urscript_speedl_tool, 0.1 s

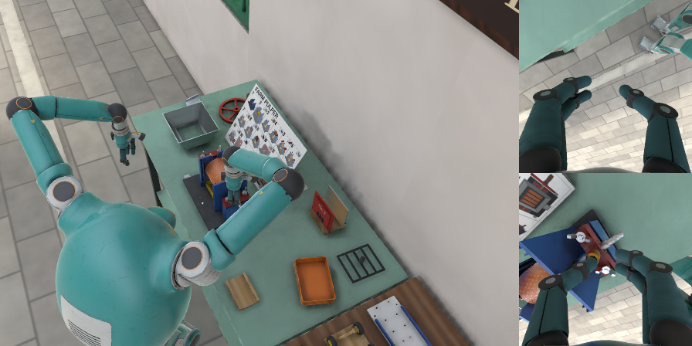R -36 1409 1047, 2 100 7, -5 7 -100, 24, tips 0 -20 144, 12 22 147, -12 21 147. L -456 1413 1221, 0 100 0, -4 0 -100, 39, tips 0 29 145, 12 -28 147, -12 -28 147. Base. Camera 1581, 3 77 63, 100 -4 0

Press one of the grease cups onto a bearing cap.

speedl(in_tool([0.006, -0.001, -0.050, 0.00, 0.00, 0.00]), a=5) # right
rq_move(200) # right
set_thumb([0.000, -0.001, 0.009]) # right
set_index([0.000, 0.000, 0.000]) # right
set_middle([0.000, 0.000, 0.000]) # right
speedl(in_tool([0.000, 0.000, 0.000, 0.00, 0.00, 0.00]), a=5) # left
rq_move(175) # left
set_thumb([0.000, 0.000, 0.000]) # left
set_index([0.000, 0.000, 0.000]) # left
set_middle([0.000, 0.000, 0.000]) # left
set_base([0.000, 0.000, 0.00])
